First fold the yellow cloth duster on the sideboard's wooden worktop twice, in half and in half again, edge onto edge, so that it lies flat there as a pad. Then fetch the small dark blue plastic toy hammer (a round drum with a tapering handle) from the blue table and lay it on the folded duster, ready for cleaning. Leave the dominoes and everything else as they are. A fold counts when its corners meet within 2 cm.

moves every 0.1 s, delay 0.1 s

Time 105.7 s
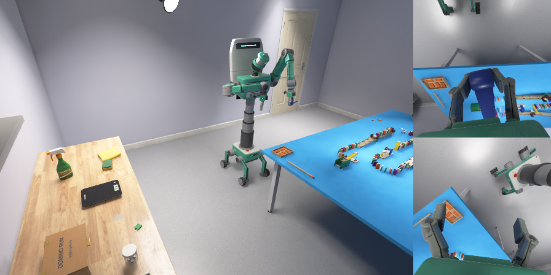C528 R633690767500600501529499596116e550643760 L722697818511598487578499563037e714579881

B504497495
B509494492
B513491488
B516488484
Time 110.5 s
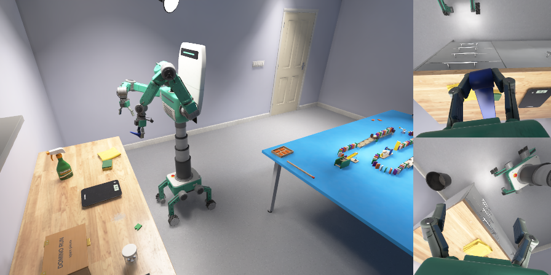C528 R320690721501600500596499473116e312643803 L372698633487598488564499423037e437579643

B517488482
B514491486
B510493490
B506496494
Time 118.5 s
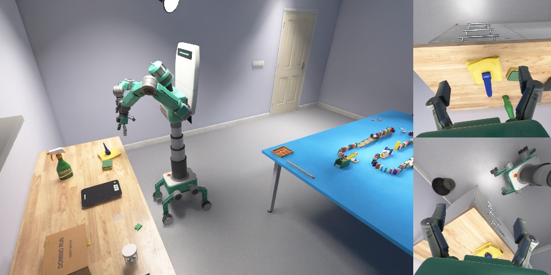C528 R310690728501600500595499468116e306643812 L334697644480597483563500422116e408597619

hold
hold
hold
hold
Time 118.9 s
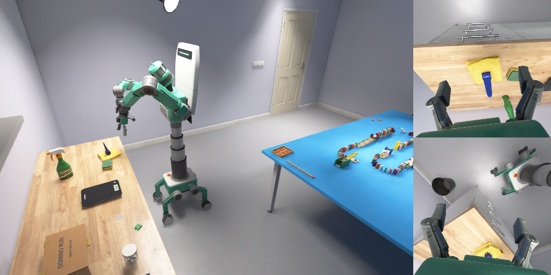C528 R310690728501600500595499468116e306643812 L334697644480597483563500422116e408597619

hold
hold
hold
hold
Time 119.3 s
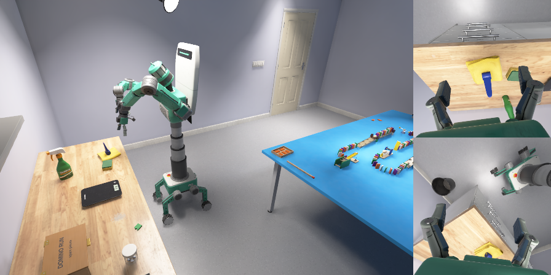C528 R310690728501600500595499468116e306643812 L334697644480597483563500422116e408597619

done
